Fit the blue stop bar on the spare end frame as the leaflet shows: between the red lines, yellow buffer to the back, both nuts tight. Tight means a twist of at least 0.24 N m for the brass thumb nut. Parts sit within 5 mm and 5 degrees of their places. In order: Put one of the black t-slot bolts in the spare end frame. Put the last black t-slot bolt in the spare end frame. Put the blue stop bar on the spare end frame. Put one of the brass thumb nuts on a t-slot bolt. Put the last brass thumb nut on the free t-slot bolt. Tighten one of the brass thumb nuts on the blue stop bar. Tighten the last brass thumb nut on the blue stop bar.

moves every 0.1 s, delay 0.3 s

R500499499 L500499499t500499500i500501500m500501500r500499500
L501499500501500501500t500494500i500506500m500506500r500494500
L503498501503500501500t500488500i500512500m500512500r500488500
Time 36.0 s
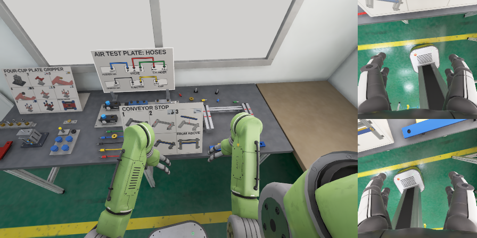C552 R552667325499600502599502488126t518426647i518574647m482574647r482426647e544632252 L469667314501600501600499495126t518574647i518426647m482426647r482574647e451628243

L506497502504501502500t500489500i500512500m500512500r500488500
L507496502504501502500t500491500i500511500m500511500r500489500e501498498
L508495503505501503500t500494500i500511500m500511500r500489500e501498498
L510495504507501503500t500495500i500511500m500511500r500489500e502500498
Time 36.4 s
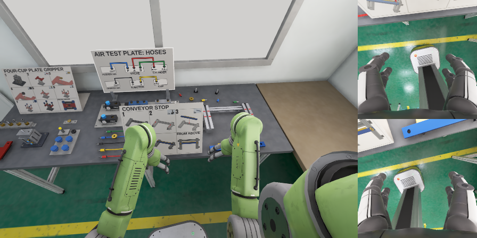C552 R552667325499600502599502488126t518426647i518574647m482574647r482426647e544632252 L470666315500600504600500494114t518565647i518435647m482435647r482565647e451629243

L512494506509500503500t500495500i500511500m500511500r500489500
L513493507510500503500t500493500i500511500m500511500r500489500
L514492507510500503500t500492500i500511500m500511500r500489500
L514492507511500503500t500491500i500512500m500512500r500488500
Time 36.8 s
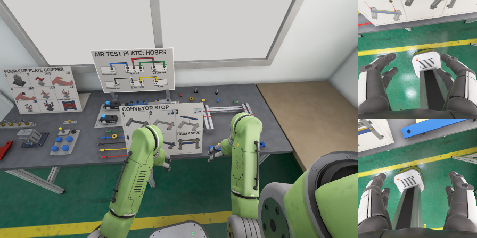C552 R552667325499600502599502488126t518426647i518574647m482574647r482426647e544632253 L474664318495599513600505493089t518555647i518450647m482450647r482550647e452629242

L515492507511500502500t500491500i500512500m500512500r500488500
L515491508512499500500t500491500i500512500m500512500r500488500
L515491508512499499500t500492500i500512500m500512500r500488500
L515492508512499499500t500489500i500511500m500511500r500489500
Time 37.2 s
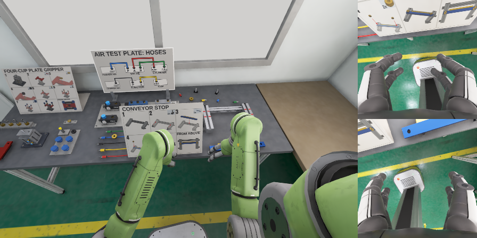C552 R552667325499600502599502488126t518426647i518574647m482574647r482426647e544632252 L479662321491596526599510495068t518546647i518462647m482462647r482538647e452631241

L515492508511499499500t500488500i500506500m500506500r500494500
L515492508511498498500t500488500i500504500m500504500r500496500
L514492508511498497500t500498499i500504499m500504499r500496499
L514493507511498497500t500494498i500512497m500512497r500488497
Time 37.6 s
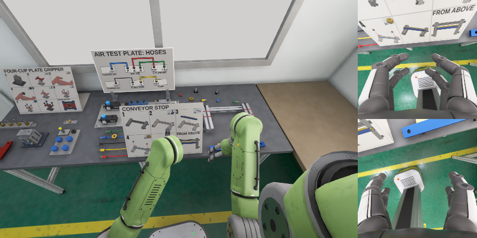C551 R552667325499600502599502488126t518426647i518574647m482574647r482426647e544632253 L486658326491591541599510498043t518534647i518476647m482476647r482524647e453633241

L512493507510498497500t500495500i500500499m500500499r500500499
L511494506509499497500t500493499i500506498m500506498r500494498
L510495505507499496500t500500501i500494502m500494502r500506502
L509495504506499496500t500500501i500496501m500496501r500504501
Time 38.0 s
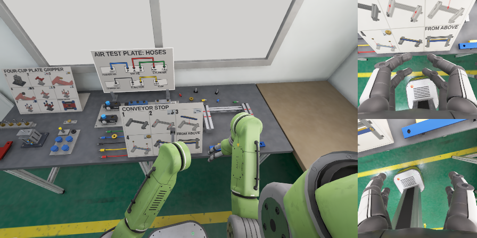C552 R552667325498600502599502488126t518426647i518574647m482574647r482426647e544632253 L492655330493584554600507502026t518525646i518483645m482483645r482517645e454635240

L506496503505499497500
L505497503504500498500t500499500
L504498501503500498500
L502498500
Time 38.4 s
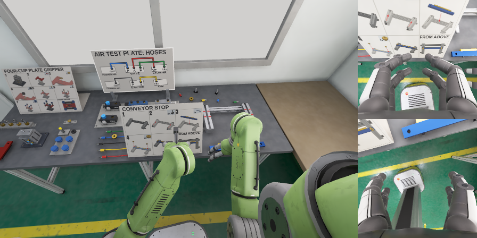C551 R552667325498600502599502488126t518426647i518574647m482574647r482426647e544632253 L496653333496578562600501505027t518522647i518479646m482479646r482521646e454637240

hold
hold
hold
hold
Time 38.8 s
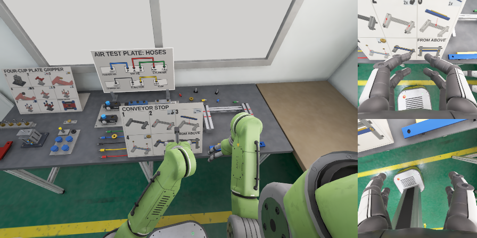C551 R552667325498600502599502488126t518426647i518574647m482574647r482426647e544632253 L497652333497577564600500505027t518522647i518478646m482478646r482522646e454638240

hold
L499499498
hold
L499499498
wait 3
B501498499
B505492498
R500500499 B511484496
B517476494
L504501503500500501500 B522468492
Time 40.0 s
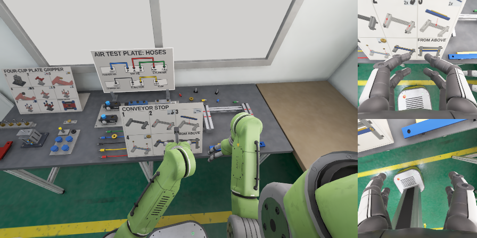C551 R552667325499600502599502488126t518426647i518574647m482574647r482426647e545632253 L497652333497577564600499505027t518522647i518478646m482478646r482522646e455638240

L504502504 B526460490
B530454488
B533449487
B536445486
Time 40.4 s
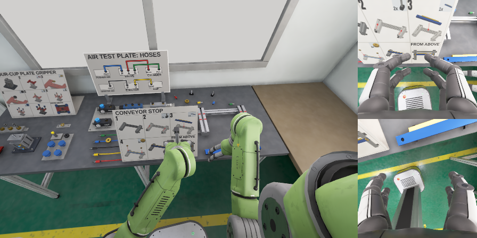C551 R553666326499600502599501488126t518426647i518574647m482574647r482426647e546632254 L498652334497576565600499505027t518522647i518478646m482478646r482522646e456638241

B538442486
B540440485
B540439485
B540439484
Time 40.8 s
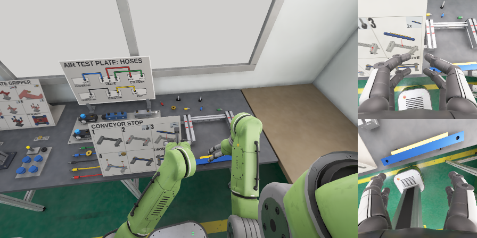C551 R552667325499600502599502488126t518426647i518574647m482574647r482426647e545632253 L497652333497576565600500505027t518522647i518478646m482478646r482522646e455638240

L500499499 B539441485
B537444486
B534448487
B531453488
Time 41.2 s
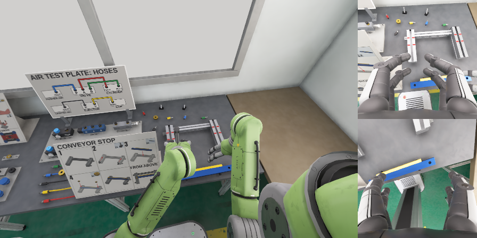C552 R552667325498600502599502488126t518426647i518574647m482574647r482426647e544632252 L497652333497576564600500505027t518522647i518478646m482478646r482522646e454638239

B528459489
B523465491
B518473493
B513481495
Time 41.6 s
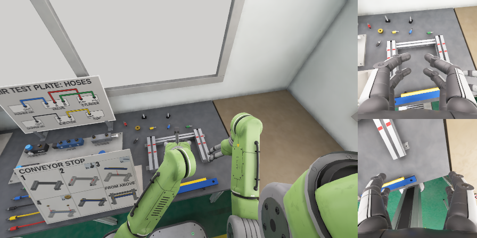C552 R551667324498600502599502488126t518426647i518574647m482574647r482426647e545632253 L496652332497576564600500505027t518522647i518478646m482478646r482522646e455638240

B507489497
hold
hold
hold
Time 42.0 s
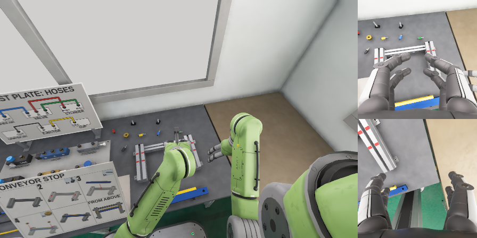C552 R551667324498600501599502488126t518426647i518574647m482574647r482426647e543632251 L496652332497576564600500505027t518522647i518478646m482478646r482522646e453638238

hold
hold
hold
hold
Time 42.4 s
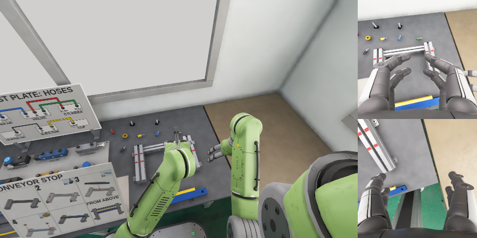C551 R552667325499600502599502488126t518426647i518574647m482574647r482426647e545632253 L497652333497576565600500505027t518522647i518478646m482478646r482522646e454638240

hold
hold
hold
R499503499e500504500 L499503499e500504500
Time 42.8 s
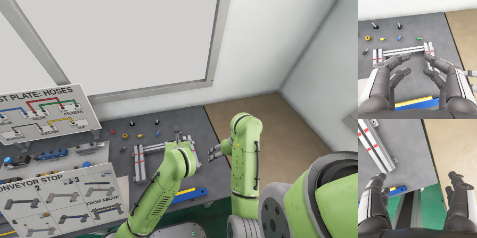C552 R552667325498600502599502488126t518426647i518574647m482574647r482426647e544632252 L497652333497576564600500505027t518522647i518478646m482478646r482522646e454638239

R500511499e500511500 L500511499e500511500
R500519499e500519500 L500519499e500519500
R500525499e500525500 L500525499e499523499
R500529499e500528500 L499529499e499525499
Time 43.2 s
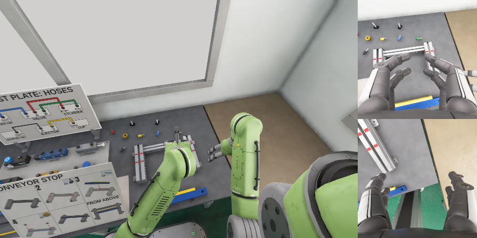C551 R552667325499600502599502488126t518426647i518574647m482574647r482426647e545632253 L497652333497576565600500505027t518522647i518478646m482478646r482522646e454638240

R499526499e500526500 L499527499e499525499
R499523499e500524500 L500523499e500524500
R499522499e500522500 L500521499e500523500
R500521499e500521500 L500520499e500522501
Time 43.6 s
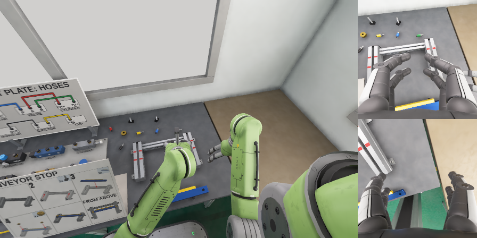C552 R552668325498600502599502488126t518426647i518574647m482574647r482426647e544633252 L497653333497576564600500505027t518522647i518478646m482478646r482522646e454638239

R500515499e500518501 L499515499e501520502
R500507499e500510501 L499508499e501513502
hold
hold
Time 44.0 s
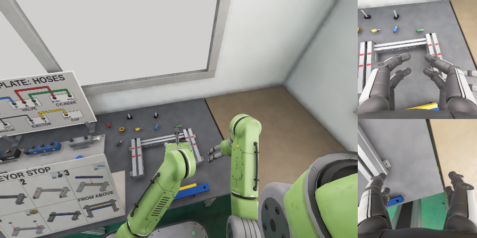C551 R552668325499600502599502488126t518426647i518574647m482574647r482426647e544633252 L497654333497576565600500505027t518522647i518478646m482478646r482522646e454638239

L500499499
hold
hold
L497498506501499500500
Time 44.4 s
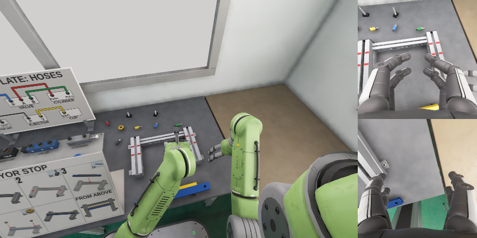C551 R552667325498600502599502488126t518426647i518574647m482574647r482426647e544632253 L497653333497576564600500505027t518522647i518478646m482478646r482522646e454638240

L493495514503497499500
L488493525505495498500
L485493533506494498500
L482493541506493499500
L479493547507492499500
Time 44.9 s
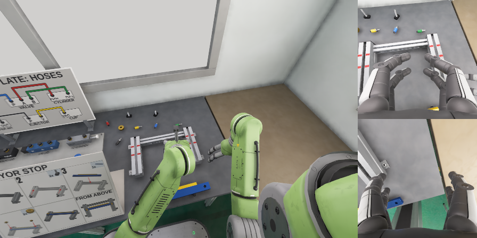C551 R552667325498600502599502488126t518426647i518574647m482574647r482426647e544632253 L495651337496575566600499507027t518522647i518478646m482478646r482522646e455638242

L477495551507492499500
L476498552506493499500
L477501551505494500500
L477503551504494500500
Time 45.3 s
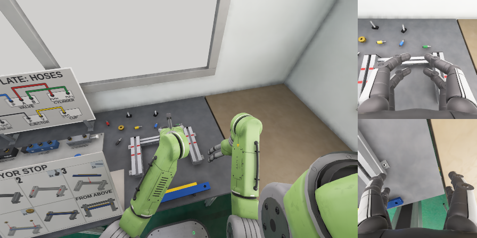C551 R552667325498600502599502488126t518426647i518574647m482574647r482426647e544632252 L487649355490569572598496518027t518522647i518478646m482478646r482522646e459637251

L477507551503495501500
L477510551502495501500
L478513549500496501500
L479515546498497500500
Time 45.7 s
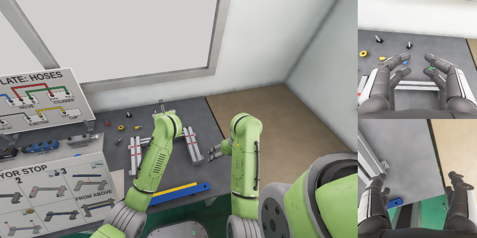C552 R552667325499600502599502488126t518426647i518574647m482574647r482426647e544632252 L479649374484565574597495525027t518522647i518478646m482478646r482522646e461635262

L481517541497497500500
L483518536496498500500
L487515528495499501500
L491512520495499501500
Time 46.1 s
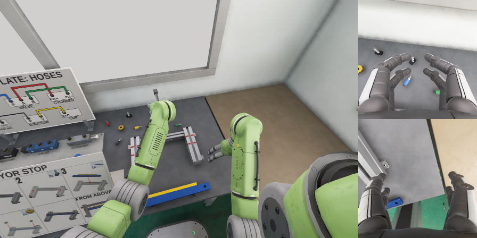C552 R552667325499600502599502488126t518426647i518574647m482574647r482426647e544632252 L470654395479566572595497531027t518522647i518478646m482478646r482522646e461629277

L495507510
hold
hold
hold
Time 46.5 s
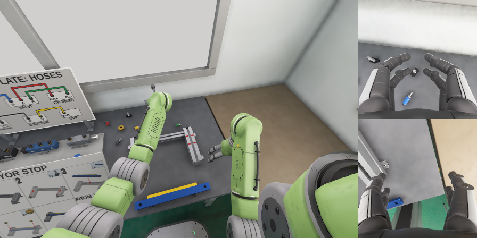C552 R552667325499600502599502488126t518426647i518574647m482574647r482426647e544632252 L464661408476570567594500534027t518522647i518478646m482478646r482522646e462620290

hold
hold
L498505499
L496511498
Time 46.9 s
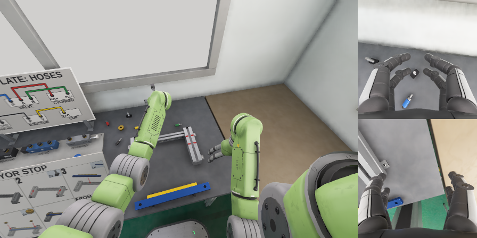C552 R552667325498600502599502488126t518426647i518574647m482574647r482426647e544632252 L464662408476571567594500534027t518522647i518478646m482478646r482522646e462619291

L495516498
L496518498
L497518498
L498518498
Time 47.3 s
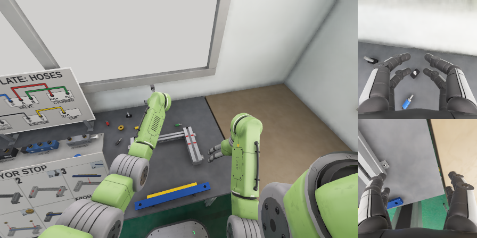C552 R552667325498600502599502488126t518426647i518574647m482574647r482426647e544632252 L463664408476571566594500534027t518522647i518478646m482478646r482522646e461620291

L499517498
L499515499
L499509499
hold
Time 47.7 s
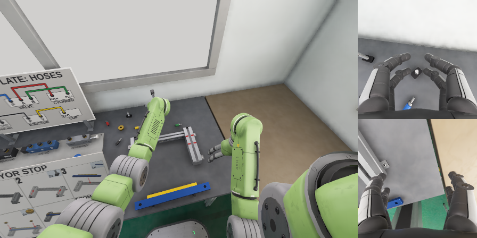C552 R552667325498600502599502488126t518426647i518574647m482574647r482426647e544632252 L462672408476571566594500534027t518522647i518478646m482478646r482522646e461621291

hold
L500499498
hold
hold
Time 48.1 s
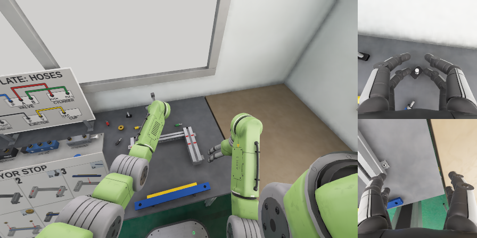C552 R552667325498600502599502488126t518426647i518574647m482574647r482426647e544632252 L462676408476571566594500534027t518522647i518478646m482478646r482522646e461621292

hold
L499500499t500495500i500504500m500504500r500496500
L499501499
Lt500495500i500504500m500504500r500496500
Lt500495500i500504500m500504500r500496500
Lt500495500i500504500m500504500r500496500
Lt500495500i500504500m500504500r500496500
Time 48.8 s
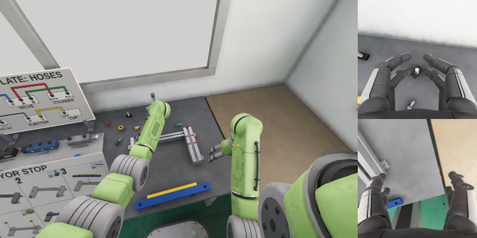C552 R552667325498600502599502488126t518426647i518574647m482574647r482426647e544632252 L462677408476571566594500534021t518518647i518481646m482481646r482519646e461621292

Lt500495500i500504500m500504500r500496500
Lt500495500i500504500m500504500r500496500
Lt500495500i500504500m500504500r500496500
Lt500495500i500504500m500504500r500496500
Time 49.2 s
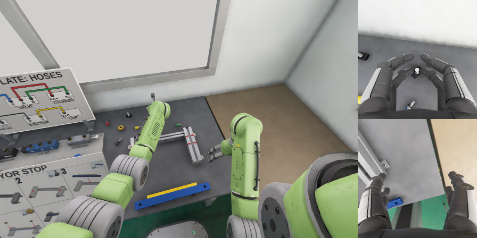C552 R552667325498600502599502488126t518426647i518574647m482574647r482426647e544632252 L462677408476571567594500534010t518511647i518486646m482486646r482514646e461621292

Li500504500m500499500r500501500
Li500504500m500499500r500501500
Li500505500
Lt500498499i500502499m500503499r500497499
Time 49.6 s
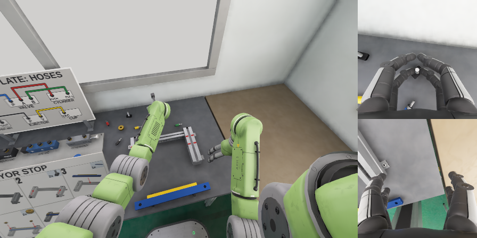C552 R552667325498600502599502488126t518426647i518574647m482574647r482426647e544632252 L462677408476571567594500534000t518505647i518490646m482488647r482511647e461621292

Lt500495498i500505498m500507498r500494498
Li500505497r500494498
L499497499
L499495499m500505498
L499488498
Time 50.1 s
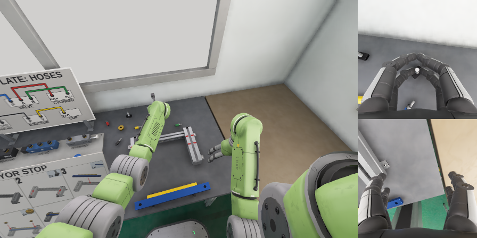C552 R552667325498600502599502488126t518426647i518574647m482574647r482426647e544632252 L462677408476571566594500534000t518504647i518492647m482489647r482511646e461621292

L500481495502498500500
L499473487505496500500
L498471476508495500500t500497498i500505498
L497473465508493500500i500504498
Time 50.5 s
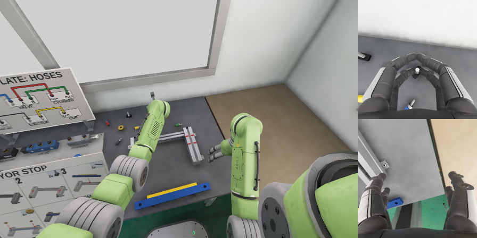C552 R552667324498600502599502488126t518426647i518574647m482574647r482426647e544632252 L462674408476570567594500534000t518504647i518491646m482489646r482511646e461621291

L496477456507492499500
L495481449505491499500
L494485445503490499500
L494488443502489499500
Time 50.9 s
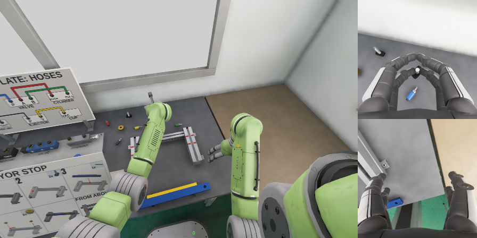C552 R552667324498600502599502488126t518426647i518574647m482574647r482426647e544632252 L461663397470564571591496542000t518504646i518491646m482489646r482511646e460628280

L495490442501489499500t500498499
L495493441500489498500
L494495441500489498500
L494497440499490497500
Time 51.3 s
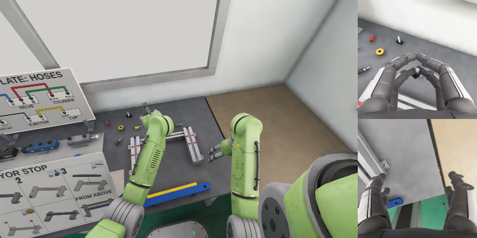C552 R552667325498600502599502488126t518426647i518574647m482574647r482426647e544632252 L459657375463561570585491553000t518504646i518491646m482489646r482511646e458636263

L494499440498490497500
L494501441498490497500
L494503442498490498500
L495504443497491498500
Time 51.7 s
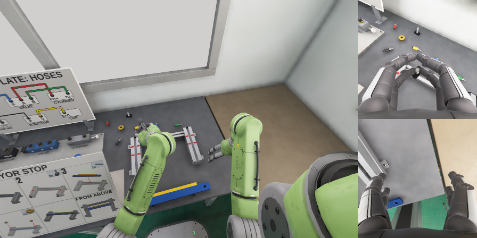C552 R552667325498600502599502488126t518426647i518574647m482574647r482426647e544632252 L457655351457563564576488563000t518504646i518491646m482489646r482511646e454640246

L495505446496492498500
L495507451496493498500
L495509455495494499500
L496511459495495501500
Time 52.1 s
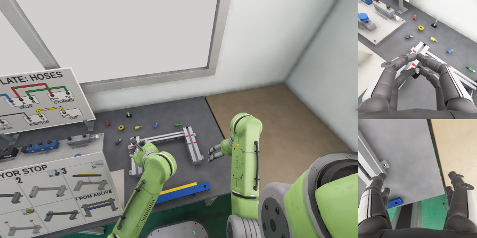C551 R552667325498600502599502488126t518426647i518574647m482574647r482426647e544632253 L455656328452566557568487572000t518504646i518491646m482489646r482511646e448640232

L497512464495496501500
L497514468495496502500
L497517473495496503500
L498519480495496504500
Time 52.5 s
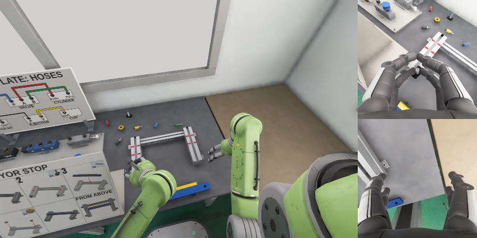C551 R552667325498600502599502488126t518426647i518574647m482574647r482426647e545632253 L453660310449570550562491578000t518504646i518491646m482489646r482511646e440638222

L499518488495496503500
L500511494
L500504498
hold
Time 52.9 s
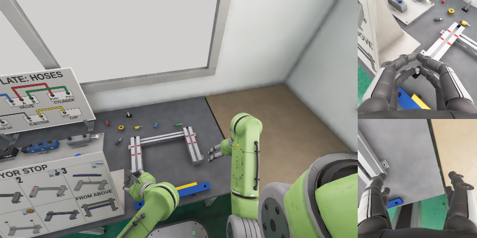C551 R552667325499600502599502488126t518426647i518574647m482574647r482426647e545632253 L452667300443571543559498581000t518504646i518491646m482489646r482511646e435637219

hold
hold
L500499504
L499499508500499500500
L499500511
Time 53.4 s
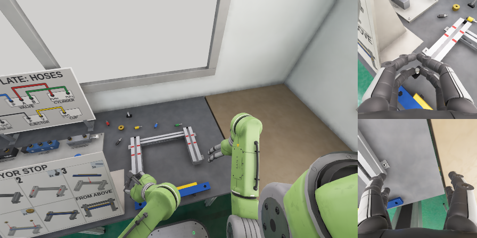C551 R552667325499600502599502488126t518426647i518574647m482574647r482426647e545632253 L452669299442571540557500582000t518504646i518491646m482489646r482511646e435637219

L499500511500499500500i500503498
L499499510500499500500
L499499510500499500500
L499499510
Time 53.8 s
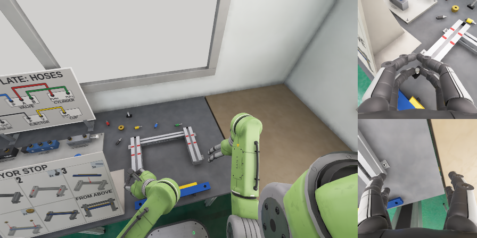C551 R552667325499600502599502488126t518426647i518574647m482574647r482426647e545632253 L452669303442571540556500583000t518504646i518491646m482489646r482511646e438638221

L498500509i500504499
L498499509
L498499509
L498499509
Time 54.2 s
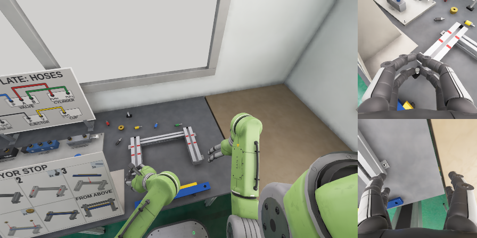C551 R552667325499600502599502488126t518426647i518574647m482574647r482426647e544632253 L451669307441571539555500583000t518504646i518491646m482489646r482511646e441638223

L498500509
L497499512
L496499516
L495499523
